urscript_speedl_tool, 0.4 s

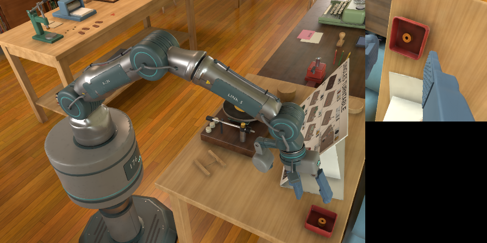R 257 766 572, 23 96 -14, -81 27 52, 61. Base. Camera 876, -7 63 77, 99 10 0

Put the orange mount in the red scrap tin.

speedl(in_tool([0.002, 0.026, -0.017, 0.00, 0.00, 0.00]), a=5)
rq_move(84)
set_base([0.000, 0.000, 0.000])
